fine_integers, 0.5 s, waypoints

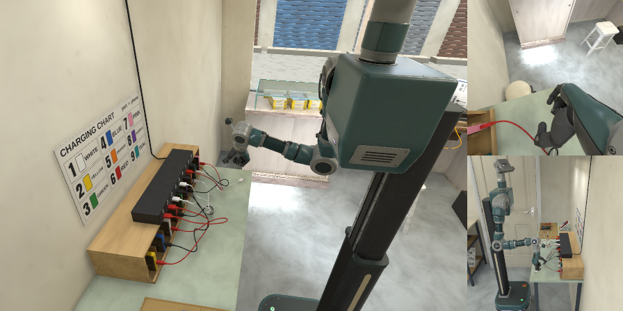R 396 -365 74, 54 5 -84, -58 -70 -41, 25, tips 16 19 106, 16 74 108, 7 44 74, -10 40 66, -22 39 59. Base. Camera 286 590 731, 8 -84 -54, -99 -12 3
39553,-36503,7431,-25804,10516,-7381,2467,1601,1920,10617,1635,7415,10767,658,4360,7388,-968,4032,6590,-2162,3883,5940,0,0,0

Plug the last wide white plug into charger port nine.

35676,-33570,3757,-26348,19087,-6719,2451,1594,1907,10614,1670,7487,10761,655,4385,7360,-968,4033,6602,-2146,3884,5944,19,-1,0
